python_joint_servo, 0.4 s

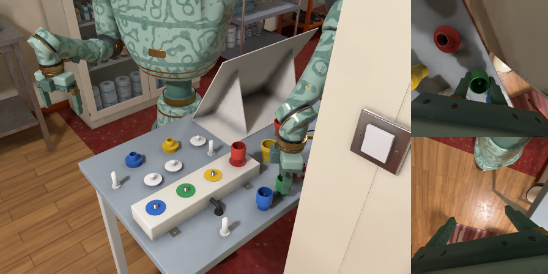R joints 2 -2 3 118 69 -160 67, 332 -250 84, 0 0 -100, 0 100 0, 110. L joints 80 65 -124 85 101 -51 -35, 382 465 35, 0 0 -100, 95 32 0, 38. Torso joints 439. Base. Camera 1072 511 675, -75 -28 -60, -35 94 -1
right.servo_j([0.034, -0.030, 0.047, 2.065, 1.200, -2.793, 1.170])
right.gripper.move(0.110)
left.servo_j([1.403, 1.140, -2.161, 1.488, 1.756, -0.898, -0.611])
left.gripper.move(0.038)
torso.move(0.439)
base.move(0.000, 0.000, 0.000)

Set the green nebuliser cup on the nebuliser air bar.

left.servo_j([1.460, 1.190, -2.152, 1.556, 1.756, -0.971, -0.576])
left.gripper.move(0.028)
